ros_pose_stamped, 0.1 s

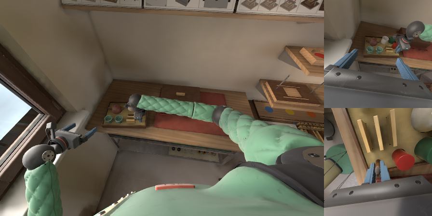R 668 20 61, 0 0 -100, 97 -24 0, 14. L 532 297 286, 78 -37 -50, -43 -90 0, 110. Base. Head -13 52. Camera 133 -15 865, 59 -14 -79, -22 -97 0
right_pose: {position: {x: 0.6676, y: 0.0196, z: 0.0612}, orientation: {x: 0.787, y: 0.617, z: 0.000, w: 0.001}}
right_gripper: {position: 0.0139}
left_pose: {position: {x: 0.5317, y: 0.2967, z: 0.2860}, orientation: {x: 0.846, y: -0.193, z: 0.485, w: 0.111}}
left_gripper: {position: 0.1100}
base: {forward: 0.0000, left: 0.0000, turn_left: 0.000}
head: {pan: -0.226, tilt: 0.909}

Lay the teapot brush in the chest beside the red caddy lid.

right_pose: {position: {x: 0.6664, y: 0.0198, z: 0.0568}, orientation: {x: 0.787, y: 0.617, z: 0.000, w: 0.001}}
right_gripper: {position: 0.0096}
left_pose: {position: {x: 0.5318, y: 0.2968, z: 0.2859}, orientation: {x: 0.845, y: -0.193, z: 0.486, w: 0.111}}
base: {forward: 0.0000, left: 0.0001, turn_left: 0.000}
head: {pan: -0.224, tilt: 0.908}
